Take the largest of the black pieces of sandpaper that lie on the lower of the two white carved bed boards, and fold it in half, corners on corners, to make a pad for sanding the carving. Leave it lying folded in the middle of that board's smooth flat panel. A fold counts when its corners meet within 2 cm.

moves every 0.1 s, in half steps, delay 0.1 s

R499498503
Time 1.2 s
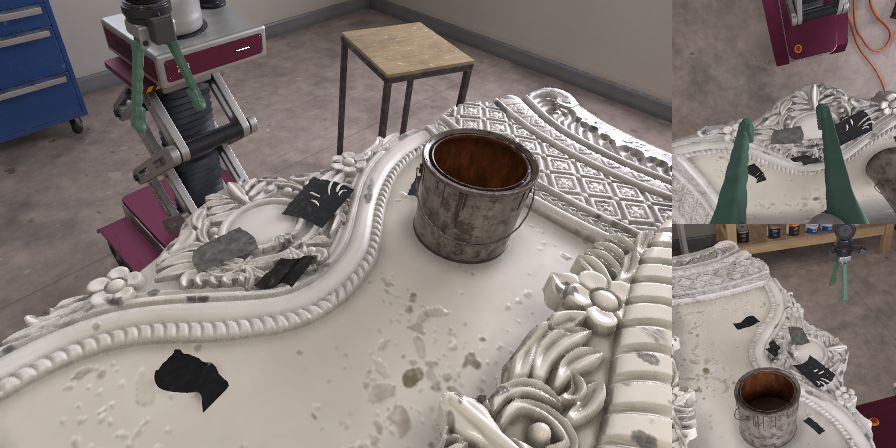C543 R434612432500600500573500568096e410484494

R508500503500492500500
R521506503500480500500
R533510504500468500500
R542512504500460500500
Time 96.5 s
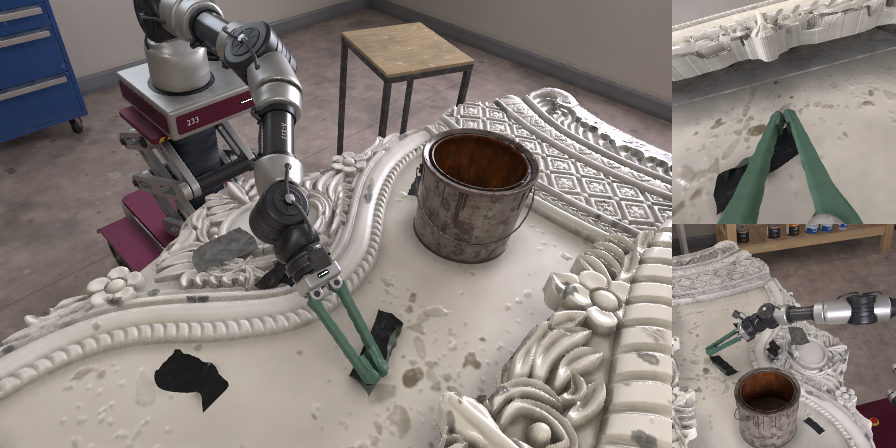C543 R519655336554548431421500439000e465597467

R497508504
R495508507
R494506510
R494508510
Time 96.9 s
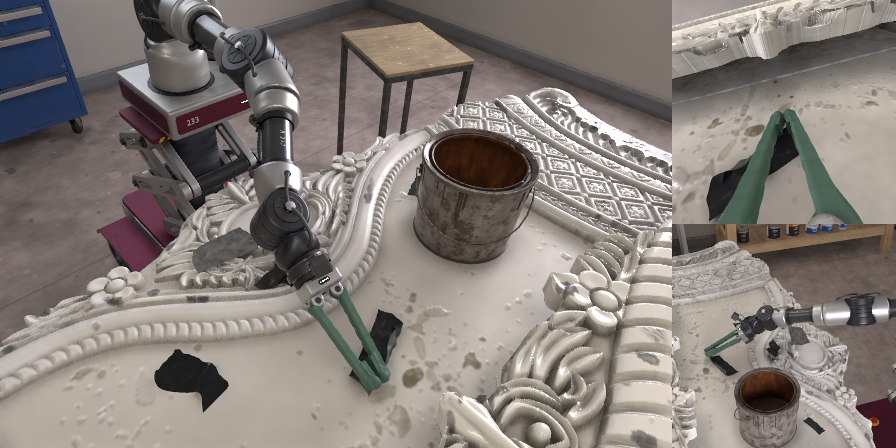C543 R520657335555547431421500438000e464600465

R496510509
R496510509
R496508509
R496506511
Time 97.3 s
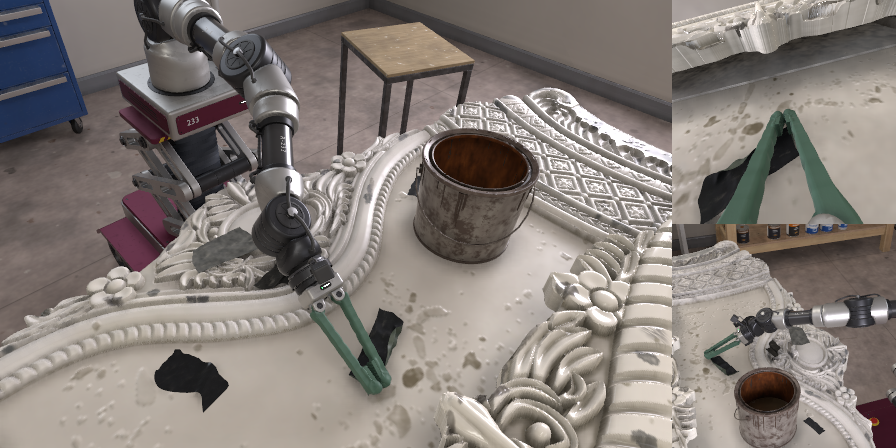C543 R520659335555547430421500438000e463603465

R495508512
R495510513
R493510513
R491508513
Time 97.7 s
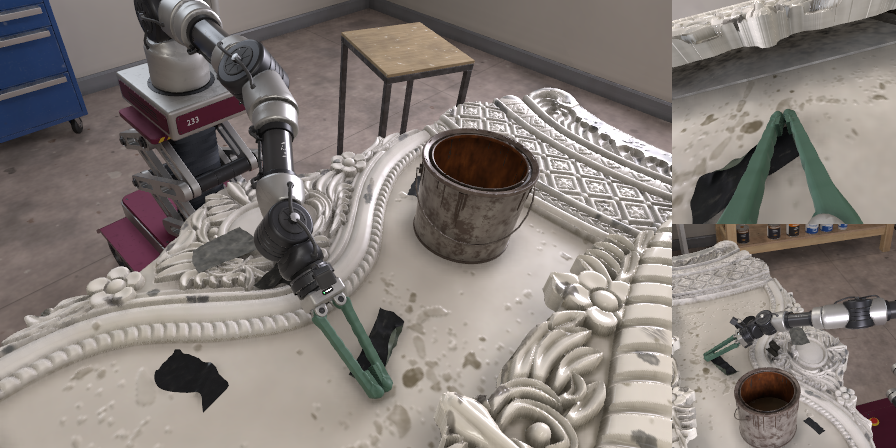C543 R521662334555547431421500438000e462605464

R491508513
R491510513
R491498513
hold
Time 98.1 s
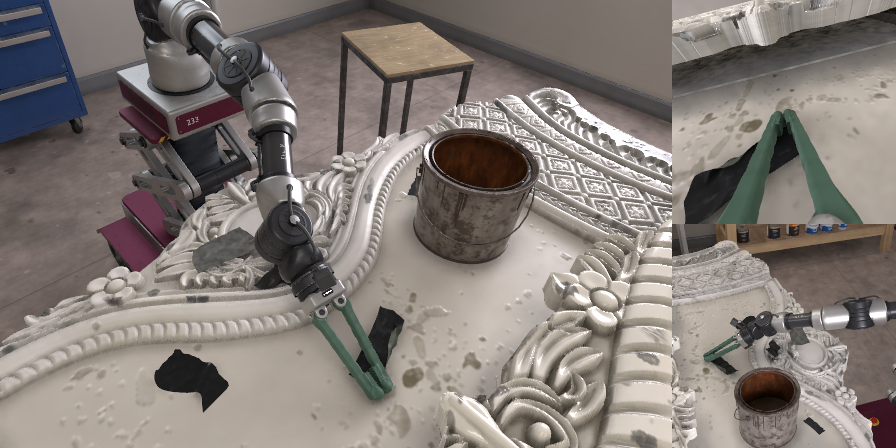C543 R521662334555546430422500438000e462605464

hold
hold
hold
hold
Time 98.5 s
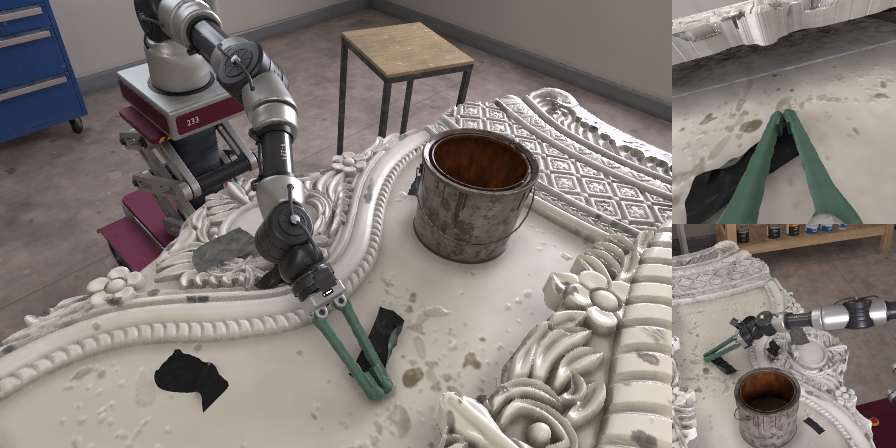C543 R521662334555546430421500438000e462605464

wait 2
R491502513
R491506513
R491510513
R491512513503500501500
hold
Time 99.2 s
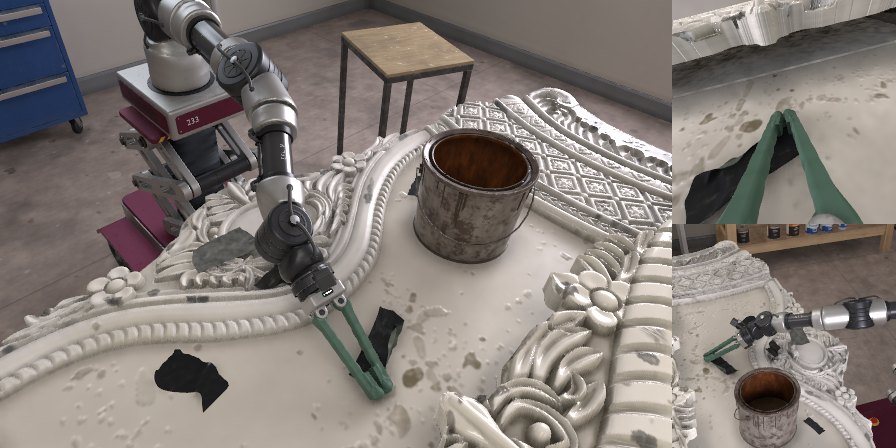C543 R521662334555546431421500438000e462606463

hold
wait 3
R489508514
R489506514500502500500
R486506516500506500500
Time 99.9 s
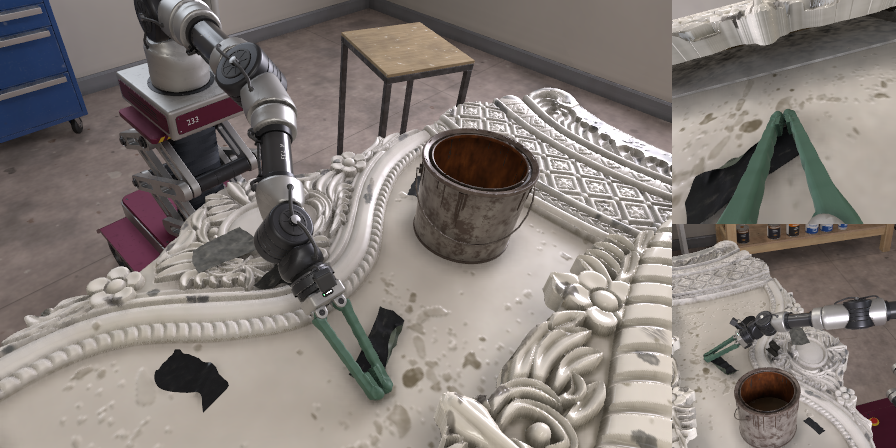C543 R521662334555547431421500438000e462605464

R480506519501510502500
R477504521501514502500
R475506521500516500500
R474506524501518502500
